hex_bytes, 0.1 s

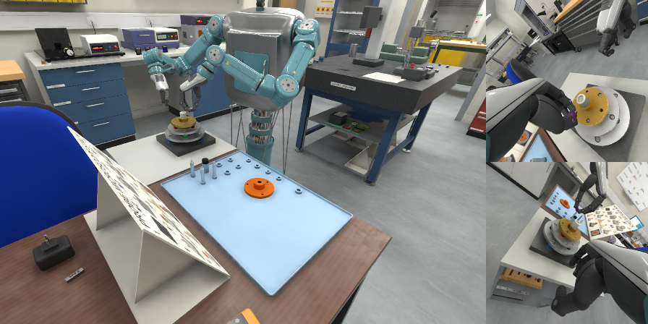R -354 400 1126, 0 100 0, 39 0 -92, 30, tips 16 16 107, 16 78 108, 6 44 74. L -197 346 949, 0 100 0, 96 0 27, 7, tips 15 -35 124, 24 -58 125, 7 -56 126. Base. Camera 514, 2 53 85, 100 -3 0

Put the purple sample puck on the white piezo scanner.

800800800800800800B0680080080080080080080080080083D7B781B7F37EE80FFFF800800800800800800800800800800800800
